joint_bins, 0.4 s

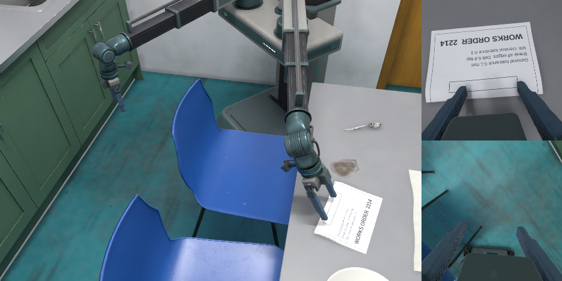R joints -15 179 209 0 -90 15, 814 32 740, 0 0 -100, 0 -100 0, 80. L joints 53 174 198 -26 -80 71, 452 884 767, -25 39 -89, 84 54 0, 80. Torso joints 490. Camera 1039 1353 1756, -30 -64 -71, -87 49 -7

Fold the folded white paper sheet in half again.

128 128 128 128 128 128 255 132 122 122 127 131 125 255 128
